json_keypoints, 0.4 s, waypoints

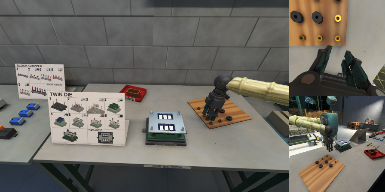R 660 -402 99, -1 1 -100, -100 5 1, 41. Base. Camera 137 -2 659, 79 -1 -62, -1 -100 0
{"arm": {"points": [660.6, -403.2, 218.8, 690.0, -403.8, 98.6, 629.2, -400.9, 99.1]}, "base": [0.0, 0.0, 0.000]}

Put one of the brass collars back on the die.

{"arm": {"points": [666.9, -444.6, 188.0, 696.8, -446.1, 68.0, 636.9, -443.2, 68.0]}}
